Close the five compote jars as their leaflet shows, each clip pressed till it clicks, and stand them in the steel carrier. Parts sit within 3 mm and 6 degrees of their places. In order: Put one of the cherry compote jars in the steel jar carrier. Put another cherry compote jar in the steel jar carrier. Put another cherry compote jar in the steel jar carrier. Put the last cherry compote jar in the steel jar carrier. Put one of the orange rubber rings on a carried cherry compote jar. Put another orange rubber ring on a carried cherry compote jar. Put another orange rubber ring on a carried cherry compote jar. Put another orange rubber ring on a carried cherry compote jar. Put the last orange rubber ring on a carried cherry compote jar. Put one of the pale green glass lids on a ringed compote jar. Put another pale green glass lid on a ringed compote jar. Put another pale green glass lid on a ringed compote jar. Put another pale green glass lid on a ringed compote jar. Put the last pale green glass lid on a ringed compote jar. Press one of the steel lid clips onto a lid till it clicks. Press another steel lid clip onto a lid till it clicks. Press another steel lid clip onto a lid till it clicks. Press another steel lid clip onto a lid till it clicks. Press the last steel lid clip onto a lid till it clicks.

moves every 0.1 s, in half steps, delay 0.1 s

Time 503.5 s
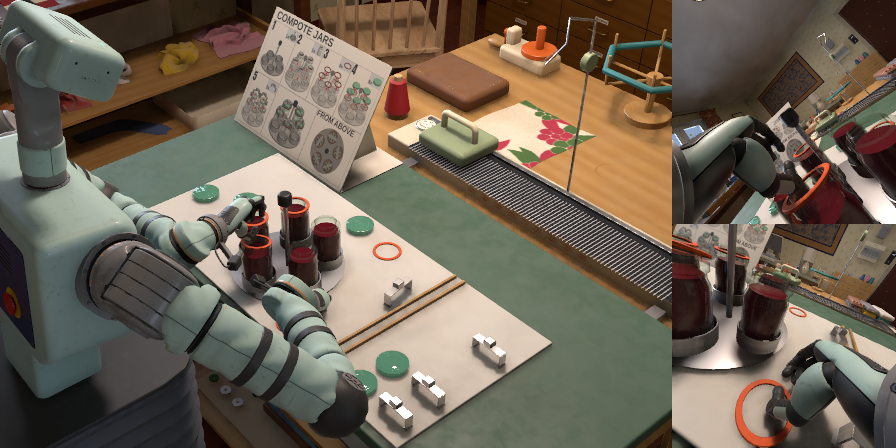C537 R480798575473591533577500563008t514525590i515553592m505536563e494749476 L457765607543574552467566432013t515478589i514441591m506464561e378764620

L496488500473508509500t496534502i499487508
L494486495471508509500t499523502e494502497
L495496493469508508500t503515499e494504495
L497496494471508509500t507494502
L494496495471508509500t506482504
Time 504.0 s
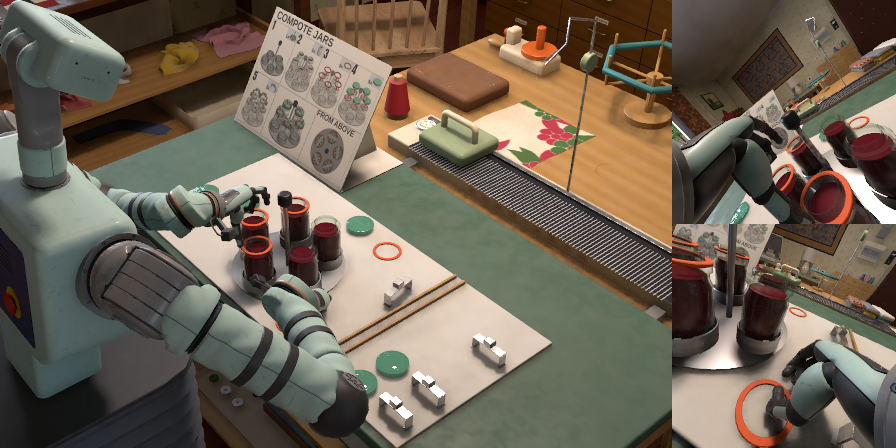C537 R480798575473591533577500563008t515525590i515554592m505536563e494749476 L457762606538589527457542420065t506520596i512423600m506463562e378765620

L493500495469508508500t505481503
L493504495469506510500e498510484
L493508495471506511500t501494499
Ri499502500 L494512495471508509500
L494514497469508510500
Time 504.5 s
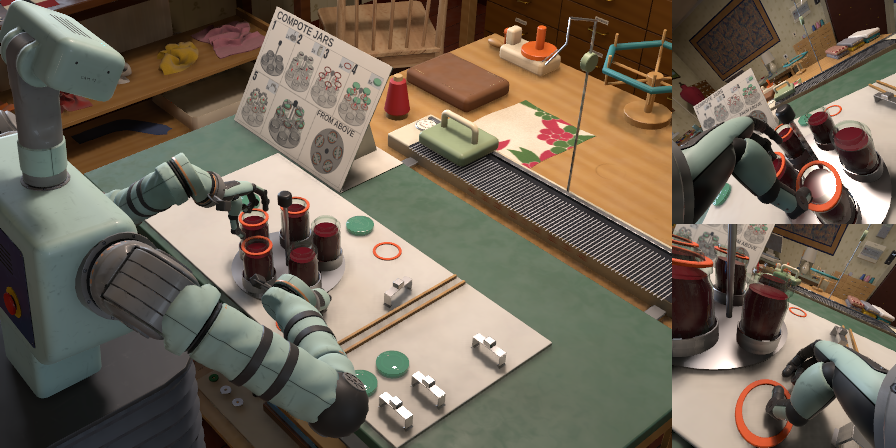C537 R480798575473591533577500563008t515525590i515554592m505536563e494749476 L455761604530595497449513415045t513500600i512423600m506463562e377768616

L498516500469508510500t500499500
L500522500471506509500
L500534500483504506500
Rt499499501 L498544500
L498536498
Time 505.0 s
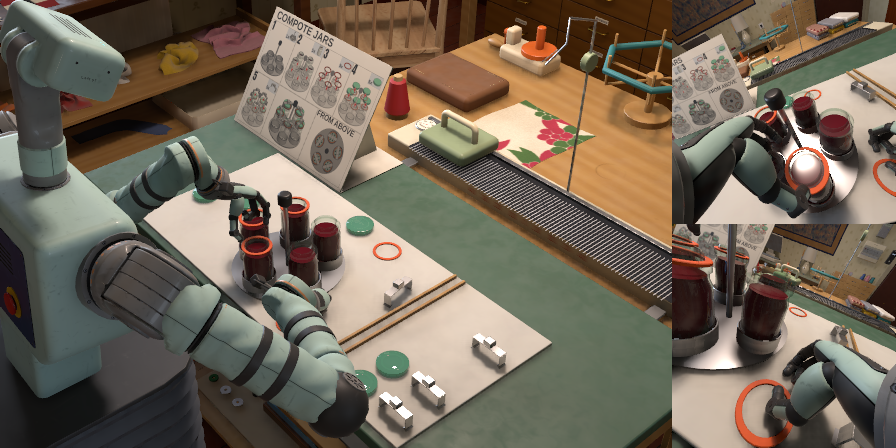C537 R480798575473590533577500563008t515525590i514555591m505536563e494749476 L455767603520594471443487419043t513498599i512423600m506463562e374770614

L498524496
L495512491
Rt500502499i500497499m500500499 L494504485
Rt500504498i501496498m500500497 L496496483
L497490490
